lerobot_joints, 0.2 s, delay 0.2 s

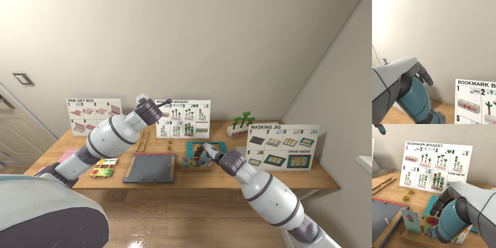R joints 35 32 -55 118 28 -56 56, 524 96 115, -8 48 -87, 95 30 8, 26, tips 21 35 153, 30 81 155, 6 81 155. L joints 26 49 -19 130 -8 -101 88, 618 421 334, 52 19 -83, -39 -82 -43, 52, tips 21 -9 153, 21 -107 155, 9 -54 93. Torso joints 564. Base. Head 19 42. Camera 113 28 752, 71 24 -66, 33 -95 0
{"right_j1.pos": 35.2, "right_j2.pos": 32.0, "right_j3.pos": -55.4, "right_j4.pos": 117.5, "right_j5.pos": 28.5, "right_j6.pos": -56.0, "right_j7.pos": 56.5, "right_grip.pos": 22, "right_thumb_x.pos": 21.2, "right_thumb_y.pos": 34.6, "right_thumb_z.pos": 153.3, "right_index_x.pos": 30.0, "right_index_y.pos": 80.9, "right_index_z.pos": 154.7, "right_middle_x.pos": 5.7, "right_middle_y.pos": 81.0, "right_middle_z.pos": 154.5, "left_j1.pos": 25.9, "left_j2.pos": 48.9, "left_j3.pos": -18.6, "left_j4.pos": 129.8, "left_j5.pos": -8.0, "left_j6.pos": -101.2, "left_j7.pos": 88.2, "left_grip.pos": 43, "left_thumb_x.pos": 21.4, "left_thumb_y.pos": -8.6, "left_thumb_z.pos": 153.4, "left_index_x.pos": 21.4, "left_index_y.pos": -107.1, "left_index_z.pos": 154.6, "left_middle_x.pos": 8.5, "left_middle_y.pos": -54.0, "left_middle_z.pos": 92.9, "t1.pos": 564.2, "forward.pos": 0.0, "left.pos": 0.0, "turn_left.pos": 0.0, "pan.pos": 19.1, "tilt.pos": 41.6}

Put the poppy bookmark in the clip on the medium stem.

{"right_j1.pos": 35.2, "right_j2.pos": 32.0, "right_j3.pos": -55.4, "right_j4.pos": 117.6, "right_j5.pos": 28.4, "right_j6.pos": -55.9, "right_j7.pos": 56.5, "right_grip.pos": 13, "right_thumb_x.pos": 21.2, "right_thumb_y.pos": 40.6, "right_thumb_z.pos": 153.3, "right_index_x.pos": 30.0, "right_index_y.pos": 75.9, "right_index_z.pos": 154.7, "right_middle_x.pos": 5.7, "right_middle_y.pos": 76.0, "right_middle_z.pos": 154.5, "left_j1.pos": 25.9, "left_j2.pos": 48.9, "left_j3.pos": -18.7, "left_j4.pos": 129.8, "left_j5.pos": -8.0, "left_j6.pos": -101.2, "left_j7.pos": 88.2, "left_grip.pos": 44, "left_thumb_x.pos": 21.5, "left_thumb_y.pos": -8.3, "left_thumb_z.pos": 153.4, "left_index_x.pos": 21.4, "left_index_y.pos": -107.1, "left_index_z.pos": 154.7, "left_middle_x.pos": 8.5, "left_middle_y.pos": -54.0, "left_middle_z.pos": 92.4, "t1.pos": 564.2, "forward.pos": 0.0, "left.pos": -0.1, "turn_left.pos": 0.0, "pan.pos": 19.1, "tilt.pos": 41.6}
